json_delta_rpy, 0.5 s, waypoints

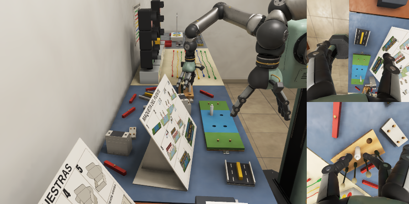R 444 -357 70, -1 0 -100, 61 79 0, 25, tips 0 -23 145, 23 103 129, 0 20 146, -23 103 129. L 349 399 266, 0 0 -100, 100 -8 0, 126, tips 0 76 145, 23 -74 147, 0 -74 147, -23 -74 147. Base. Camera 676 1082 636, -1 -90 -43, -100 2 -3

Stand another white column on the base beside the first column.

{"right": {"position": {"x": 0.0, "y": 2.0, "z": -6.0}, "rotation": {"roll": 0.1, "pitch": -0.4, "yaw": 0.2}, "thumb": {"thumb_x": 0.0, "thumb_y": 0.1, "thumb_z": 0.1}, "index": {"index_x": 0.0, "index_y": -0.5, "index_z": 0.5}, "middle": {"middle_x": 0.0, "middle_y": -0.1, "middle_z": -0.4}, "ring": {"ring_x": 0.0, "ring_y": -0.5, "ring_z": 0.5}}, "left": {"position": {"x": -0.2, "y": 0.4, "z": -0.2}, "rotation": {"roll": -0.1, "pitch": 0.0, "yaw": 0.0}}, "base": {"forward": 0.0, "left": 0.1, "turn_left": 0.0}}
